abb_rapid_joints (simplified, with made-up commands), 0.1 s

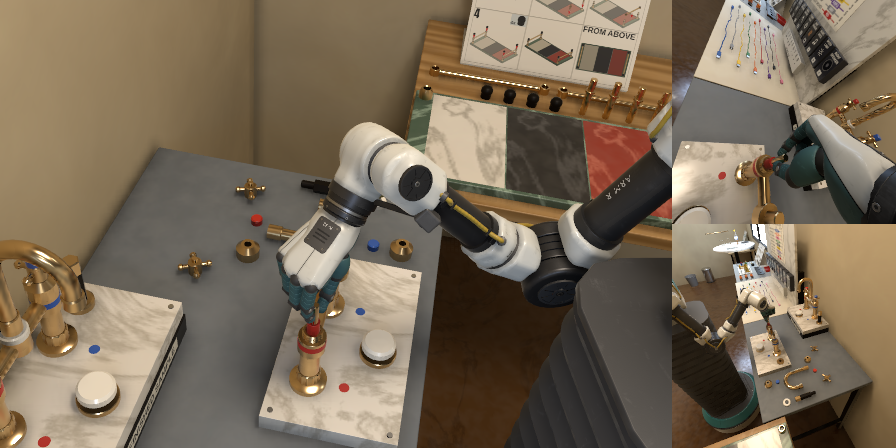R joints 12 9 120 34 -99 -29, 445 -183 195, 3 1 -100, 71 71 3, 1, tips 16 35 124, 16 57 126, 6 44 67, -10 42 60, -21 41 54. Torso joints 449. Base. Camera 531 430 938, -12 -72 -69, -99 8 8
MoveAbsJ [12.3,8.7,119.6,34.5,-98.8,-29.2], v10, fine, tool0;
g_MoveTo 0.8;
Set_thumb [15.6,34.5,124.1];
Set_index [16.3,57.1,125.5];
Set_middle [6.4,43.6,67.5];
Set_ring [-10.0,42.0,59.5];
Set_little [-21.1,40.5,53.9];
Set_torso [449.1];
Set_base [0.0,0.0,0.0];

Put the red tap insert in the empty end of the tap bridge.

MoveAbsJ [11.8,8.6,119.3,34.3,-98.1,-29.6], v30, fine, tool0;
g_MoveTo 0.0;
Set_thumb [15.8,40.2,122.5];
Set_index [17.1,51.4,123.8];
Set_middle [6.4,44.1,66.8];
Set_ring [-10.2,42.2,59.2];
Set_little [-20.7,40.6,53.9];
Set_base [0.0,0.1,0.0];
